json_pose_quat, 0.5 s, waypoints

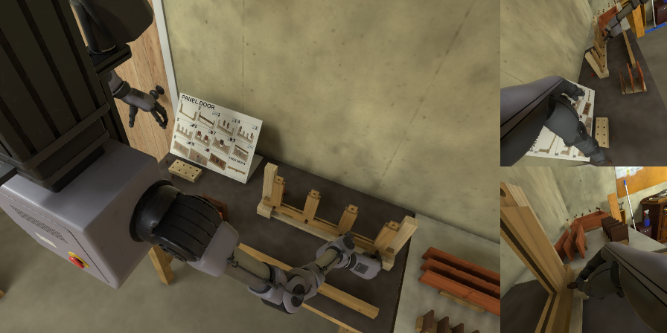R 499 -646 65, 77 -27 -58, -30 -95 5, 0, tips 13 43 124, 21 50 125, 5 43 68, -11 40 60, -27 38 55. L 437 260 372, -1 1 -100, -50 87 1, 96, tips 15 12 123, 26 -105 124, 5 -106 125, -16 -106 122, -40 -102 103. Base. Camera -193 -453 1141, 60 29 -74, 45 -89 2
{"right": {"position": [0.499, -0.646, 0.065], "rotation": [0.091, 0.880, -0.126, 0.449], "gripper": 0.000, "thumb": [0.013, 0.043, 0.124], "index": [0.021, 0.050, 0.125], "middle": [0.005, 0.043, 0.068], "ring": [-0.011, 0.040, 0.060], "little": [-0.027, 0.038, 0.055]}, "left": {"position": [0.437, 0.260, 0.372], "rotation": [0.002, 0.259, -0.966, -0.004], "gripper": 0.096, "thumb": [0.015, 0.012, 0.123], "index": [0.026, -0.105, 0.124], "middle": [0.005, -0.106, 0.125], "ring": [-0.016, -0.106, 0.122], "little": [-0.040, -0.102, 0.103]}, "base": [0.000, 0.000, 0.000]}

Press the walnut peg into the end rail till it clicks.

{"right": {"position": [0.519, -0.643, 0.067], "rotation": [0.087, 0.878, -0.124, 0.454], "thumb": [0.016, 0.049, 0.122], "index": [0.020, 0.043, 0.122], "little": [-0.027, 0.038, 0.056]}, "left": {"position": [0.440, 0.260, 0.374], "rotation": [0.001, 0.259, -0.966, -0.004]}, "base": [0.000, 0.000, 0.001]}
